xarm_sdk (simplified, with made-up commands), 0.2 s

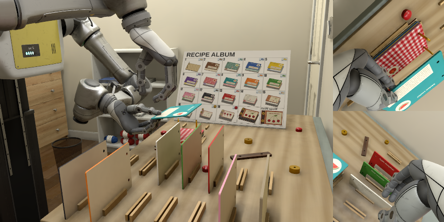R 620 -185 1064, -30 1 -95, 95 10 -30, 24, tips 15 30 134, 25 71 136, 7 70 135, -12 72 131. L 558 -16 955, 98 -1 18, -18 -9 98, 0, tips 17 -42 134, 25 -57 136, 6 -56 134, -11 -54 131. Base. Camera 912 -821 1198, -36 90 -25, 93 36 -4
right.set_servo_cartesian([620.0, -184.6, 1064.0, -162.6, -2.2, 95.3])
right.set_gripper_position(196)
right.move_thumb(15.3, 30.4, 134.1)
right.move_index(24.7, 70.6, 135.5)
right.move_middle(6.7, 70.4, 135.2)
right.move_ring(-11.6, 71.7, 131.2)
left.set_servo_cartesian([558.5, -16.3, 955.0, 79.6, -5.2, 90.1])
left.set_gripper_position(0)
left.move_thumb(17.1, -41.9, 134.3)
left.move_index(25.2, -56.8, 136.2)
left.move_middle(6.3, -56.1, 134.2)
left.move_ring(-10.9, -53.6, 131.4)
base.move(0.0, 0.0, 0.0)

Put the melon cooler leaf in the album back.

right.set_servo_cartesian([609.6, -239.5, 1054.4, -168.0, -1.3, 95.5])
right.move_thumb(14.9, 30.5, 134.0)
right.move_index(24.6, 71.4, 135.8)
right.move_middle(6.7, 70.3, 135.2)
left.set_servo_cartesian([557.6, -17.8, 928.9, 87.2, -5.0, 88.9])
left.move_thumb(18.1, -59.0, 128.3)
left.move_index(22.4, -44.2, 131.1)
left.move_middle(6.2, -55.0, 133.8)
left.move_ring(-10.8, -51.0, 130.3)
